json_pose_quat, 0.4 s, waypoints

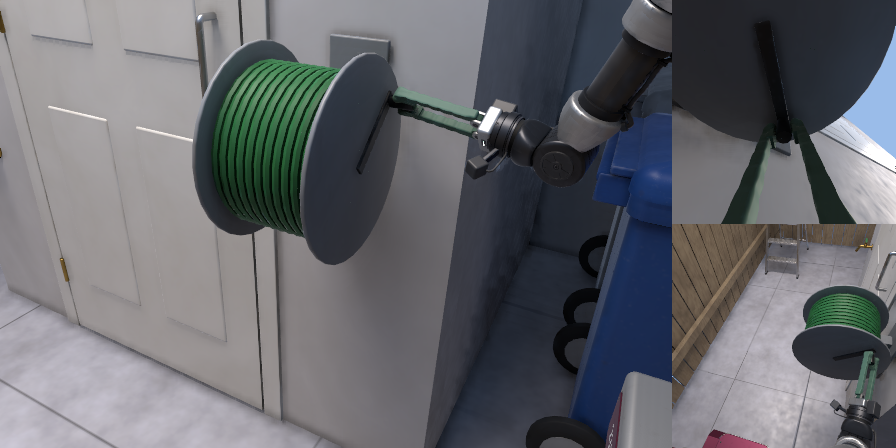R 535 -482 1012, 99 -12 10, 1 68 73, 21. Camera 225 338 1253, 41 -78 -47, -88 -48 2
{"arm": {"position": [0.535, -0.482, 1.012], "rotation": [0.696, 0.306, 0.596, 0.258], "gripper": 0.021}}

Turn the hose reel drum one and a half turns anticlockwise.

{"arm": {"position": [0.533, -0.393, 1.053], "rotation": [0.754, 0.095, 0.645, 0.077], "gripper": 0.017}}
